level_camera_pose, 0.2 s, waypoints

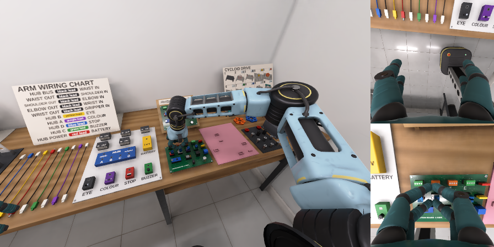R -37 442 388, -6 98 17, 96 1 27, 0, tips 19 -7 130, 19 6 130, -19 7 130, -19 -6 130. L -434 312 50, 0 100 0, 94 0 35, 112, tips 19 66 131, 19 -66 131, -19 -66 131, -19 66 131. Base. Camera 1303, 0 63 77, 100 0 0
R491610347494598517596501527000t500500500i500500500m500500500r500500500 L391578262500600500594500535112t500500500i500500500m500500500r500500500 B500500500

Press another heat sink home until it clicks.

R494611348495598517596500527000t500501500i500496499m500497499r500504499 L391578263500600500594500535112
